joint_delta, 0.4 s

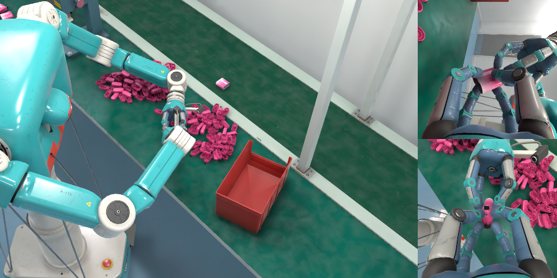R joints 62 18 -61 77 90 -59 97, 443 90 125, -14 66 -73, 71 -45 -54, 18, tips 0 -14 122, 16 0 122, 0 17 122, -17 0 123. L joints 23 33 -28 81 -61 65 -44, 439 119 100, 0 -98 -18, 71 -12 69, 21, tips 0 17 121, 19 0 122, 0 -17 123, -17 0 122. Torso joints 450. Camera 539 -938 1376, 1 64 -77, 100 2 3

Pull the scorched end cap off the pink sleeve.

R490523461590361573644485t500527480i463500468m500463469r538500468 L504495499508502498501485t500473482i462500470m500538469r536500469
